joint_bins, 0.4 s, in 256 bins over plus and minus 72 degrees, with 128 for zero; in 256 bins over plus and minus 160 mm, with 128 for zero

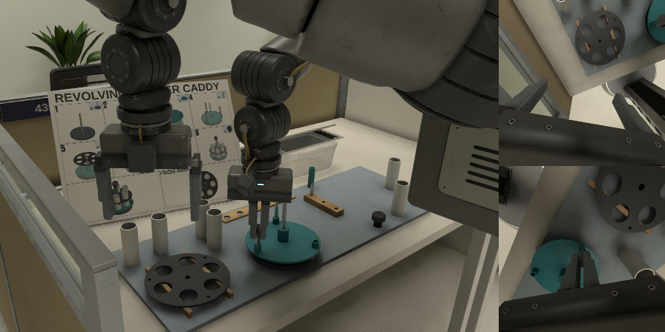R joints 87 -10 -113 84 -67 -1 54, 450 48 828, 0 0 -100, 76 65 0, 7. L joints 113 37 -126 122 -62 5 125, 450 270 955, 0 0 -100, -71 -71 0, 110. Torso joints 752. Base. Camera -40 581 1268, 64 -66 -39, -71 -70 3

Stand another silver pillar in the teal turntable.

127 128 127 127 129 127 127 0 128 128 128 128 128 128 128 255 128 128 128 128
